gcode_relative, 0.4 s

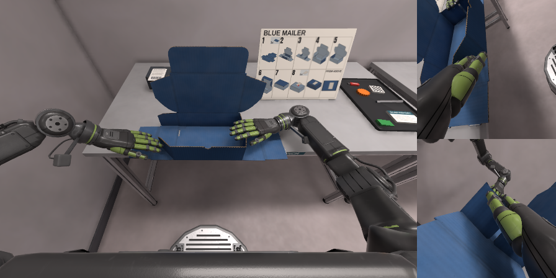R 453 -150 820, -14 62 -78, -26 73 63, 29, tips 55 104 74, 27 143 97, 5 153 101, -17 144 98, -40 123 85. L 369 269 849, -1 2 -100, -31 95 2, 29, tips 56 -104 74, 26 -144 97, 4 -153 102, -17 -144 99, -40 -123 85. Base. Head 0 52. Camera 95 1 1311, 62 0 -79, 0 -100 0

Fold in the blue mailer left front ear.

T1 G91 G1 X0.3 Y0.1 Z-0.1 A0.0 B0.0 C0.0 S27.4
T2 G91 G1 X33.8 Y-9.5 Z14.0 A5.4 B1.6 C-6.5 S28.7
T2 M100 (ring) 0.3 -1.8 -1.6
